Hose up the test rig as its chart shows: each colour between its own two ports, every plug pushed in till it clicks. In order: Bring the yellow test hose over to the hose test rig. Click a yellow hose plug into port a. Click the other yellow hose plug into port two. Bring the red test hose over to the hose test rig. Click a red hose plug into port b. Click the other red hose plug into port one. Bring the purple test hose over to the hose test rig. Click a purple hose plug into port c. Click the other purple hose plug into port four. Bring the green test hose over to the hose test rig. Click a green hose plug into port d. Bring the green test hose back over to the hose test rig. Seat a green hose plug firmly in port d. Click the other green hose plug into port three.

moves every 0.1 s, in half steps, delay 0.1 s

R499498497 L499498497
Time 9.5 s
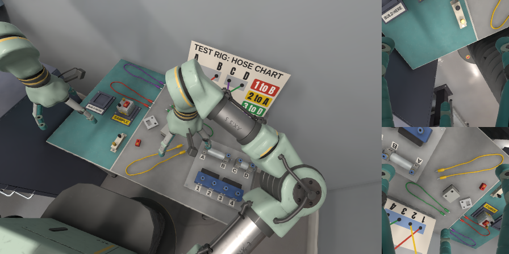C562 R504617304500600500405500532142t500418647i571541647m429541647e556580262 L412621324500600500595500468142t500582647i571459647m429459647e346582316

R499492497 L499492497
R499480497e499484502 L499480497e503484502
R499462497e499466502 L501462498e503464502
R499444497e499450502 L502444497e503448502
R500436496e497442501 L500436496e504442500
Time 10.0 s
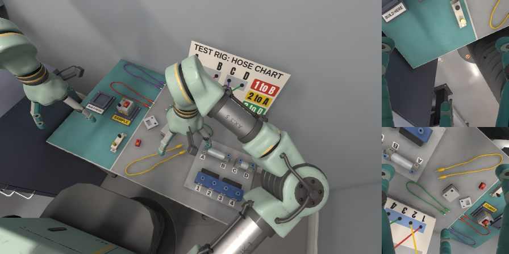C562 R503614304500600500405500532142t500418647i571541647m429541647e556577262 L412618324500600500595500468142t500582647i571459647m429459647e346579316

R502440497e497444501 L500440496e504446500
R501446498e499450502 L499446497e503450502
R501452498e501454503 L501450498e503452502
R499460497e502460504 L501458498e502458504
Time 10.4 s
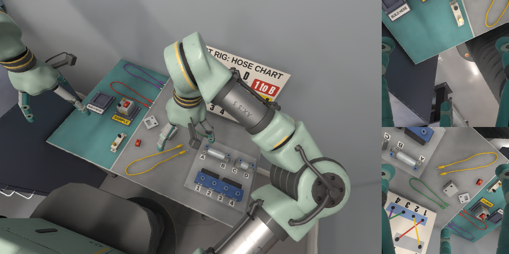C562 R504603304500600500405500532142t500418647i571541647m429541647e555567262 L412607324500600500595500469142t500582647i571459647m429459647e346569316

R499474497e502474504 L501474498e502472504
hold
hold
L499498497
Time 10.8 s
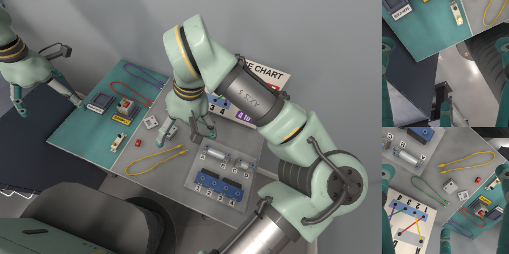C562 R503598304500600500405500532142t500418647i571541647m429541647e556561262 L412602324500600500595500468142t500582647i571459647m429459647e346563316

hold
hold
hold
hold
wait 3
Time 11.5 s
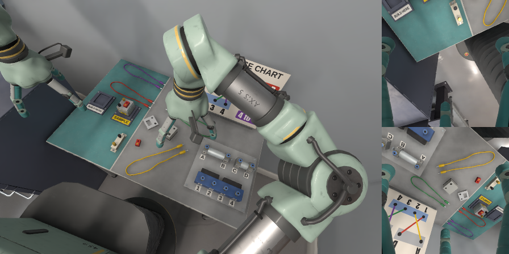C562 R503598304500600500405500532142t500418647i571541647m429541647e556561262 L412602324500600500595500468142t500582647i571459647m429459647e346563316

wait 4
L505508492500502500500t500497500i498501500m502501500
L513520487500504500500t500489500i490506500m510506500
L525544475500508500500t500488500i490506500m510506500
L537564467500510500500t500490500i490506500m510505500
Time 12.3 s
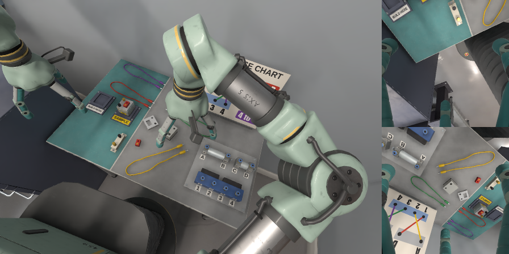C562 R503598304500600500405500532142t500418647i571541647m429541647e556561262 L414604323500600500594500467134t500575647i565463647m435463647e346564317

L548588457500514500500t500493500i491505500m509505500
L557600451500514500500t500494500i490506500m510506500
L562608447500516500500t500495500i490505500m509506500
L564610448501516498500t500494500i490505500m509506500
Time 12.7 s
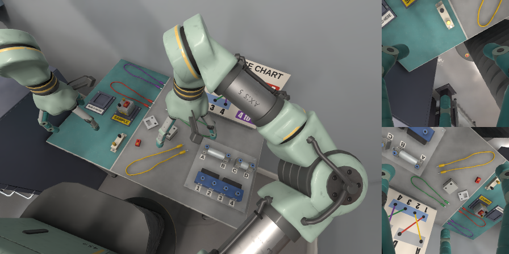C562 R504598304500600500405500532142t500418647i571541647m429541647e556561262 L422621316499600500591501460109t500565647i553469647m447469647e353573323

L562610450501518498500t500493500i490506500m510506500
L561610451500518500500t500492500i490506500m510505500
L561610451500518500500t500492500i490506498m510505498
L561612451498516499500t500492500i490506493m510506494e584588513
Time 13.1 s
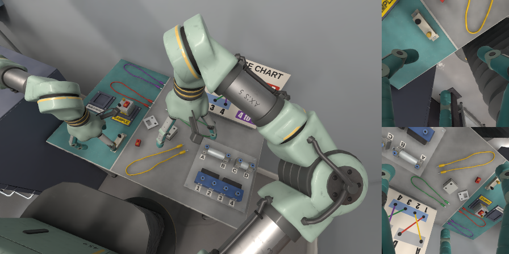C562 R504598304500600500405500532142t500418647i571541647m429541647e556561262 L434641307499600500586501450087t500557647i542476647m458476647e367585329

L558604454499516497500t500492500i490506489m510506490e577584506
L549588460501514498500t500492500i490506488m511507488e568572500
L535564470501510498500t500489494i496502494m504502494
L522540481501506498500t500488491i496502496m503502495
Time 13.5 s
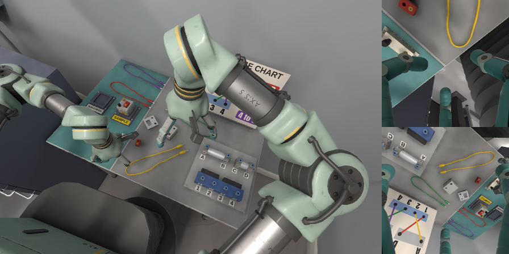C562 R504598304500600500405500532142t500418647i571541647m429541647e556561263 L444659300499600500581501442059t500547647i529483635m471484636e381600331

L511518490t500488488m502501498
L503506495t500489493i497502498
L499500497t500491499i491505495m509505495
Lt500501501i500500499m501500500
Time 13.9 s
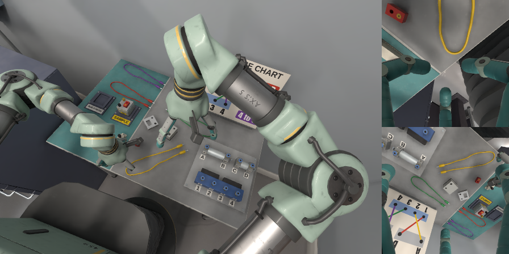C562 R504598304500600500405500532142t500418647i571541647m429541647e556561262 L446663298500600500580500440045t500531635i526485633m473485633e385604330

Lt500501497i502499501
Lt500500497i502499502m499499501
Lt500495497i493504497m507504496
L498496496t500501500i501500500m499499500
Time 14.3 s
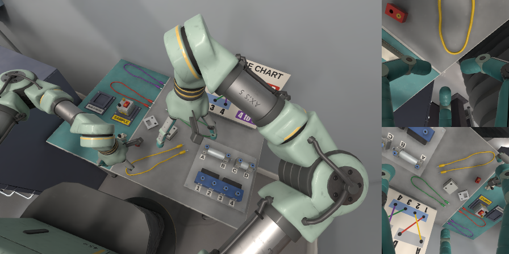C562 R504598304500600500405500532142t500418647i571541647m429541647e556561262 L446664298500600500580500440043t500530634i525485632m475486632e385604330

Lt500501499
Li505497502m495497502
L498496499
hold
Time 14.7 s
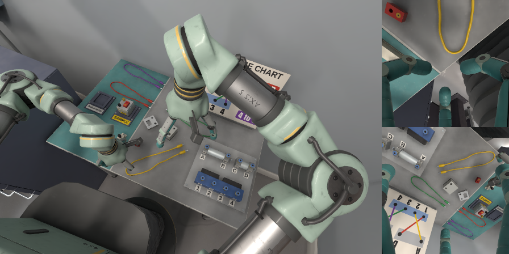C562 R504598304500600500405500532142t500418647i571541647m429541647e556561262 L446663298500600500580500440044t500530633i526485632m475485632e385604330

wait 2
L499510497t500494500i496502500m504503500
L499526497t500491500
L499554497t500494500i496502500
L499576497t500496500i496503500m504502500
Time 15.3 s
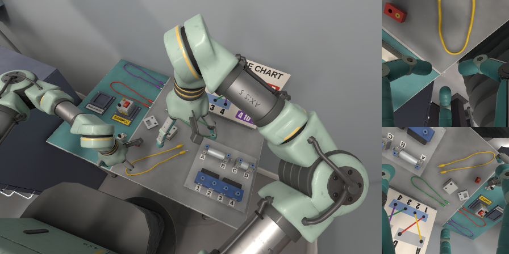C562 R504598304500600500405500532142t500418647i571541647m429541647e556561262 L446665298500600500580500440038t500526633i524486632m477486632e385605330

L498588499500502500500t500498500i496503500m504502500
L498584499t500501499i498501499m502501499
L498568499t500498498i496502497m505503497
L499550497t500501500i499500500m501500500
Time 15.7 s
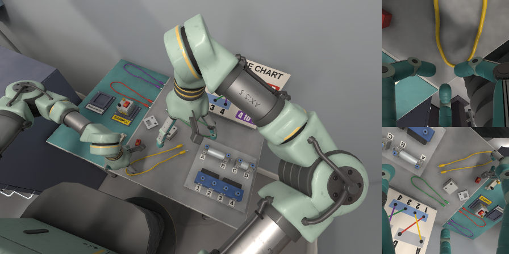C562 R504598304500600500405500532142t500418647i571541647m429541647e556561262 L446680298499600500580500440029t500522632i520489632m481489632e384614328

L499530497t500498499i497502499m503502499
L498514499t500500501i500500502m499500502
L498504499t500499500i499501500m501501500
Lt500501501i501499501m499499501
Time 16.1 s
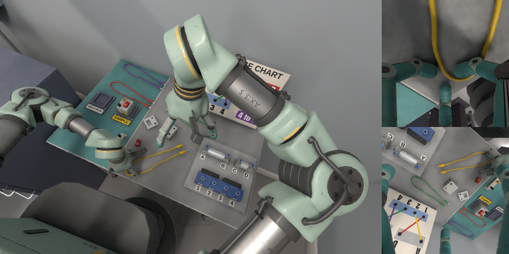C562 R504598304500600500405500532142t500418647i571541647m429541647e556561262 L446687298500600500580500440025t500521631i517490631m483490631e384619327

Lt500500501i501499501m499499501
Lt500496501i497502501m503502501
hold
Lt500495501i496502501
Lt500496500i496502500m504502500
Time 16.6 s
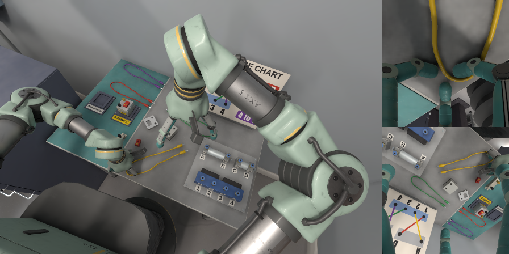C562 R504598304500600500405500532142t500418647i571541647m429541647e556561262 L446687298500600500580500440021t500519632i516491632m484491632e384619327

Lt500496500i496503500m504502500
Lt500496500i496503500m504502500
Lt500496500i496503500m504502500
Lt500496500i496502500m504502500
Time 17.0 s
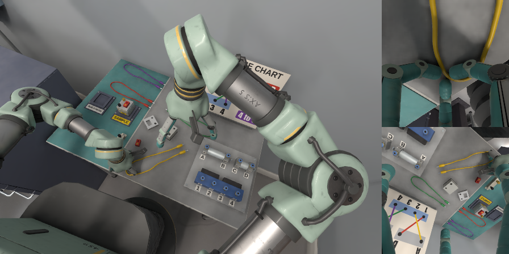C562 R504598304500600500405500532142t500418647i571541647m429541647e556561262 L446687298500600500580500440012t500514632i512493632m488493632e384619327

Lt500496500i496502500m504502500
L498498499t500496500i495502500m504502500
L497494498t500495500i495503500m504503500
L497490498t500495499i495503499m505503499
